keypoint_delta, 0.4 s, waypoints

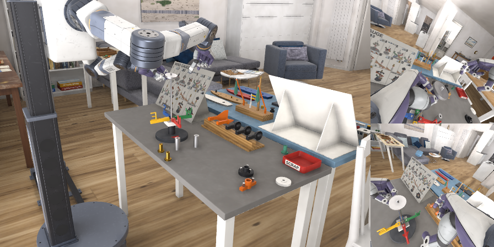R 42 256 1307, -34 93 17, 44 0 90, 43, tips 15 7 118, 15 87 119, 6 43 75, -10 40 66, -22 39 59. L -86 308 1394, 67 42 -62, -68 0 -73, 0, tips 15 -38 125, 16 -55 126, 6 -44 75, -10 -40 66, -21 -39 59. Base. Camera 598, 0 36 93, 100 0 0

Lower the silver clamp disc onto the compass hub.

R500500500498501496502501504t500500500i500500500m500500500r500501500l501500500 L503524496498518511502518519t500500500i500500500m500500500r499500500l500500500 B500500500
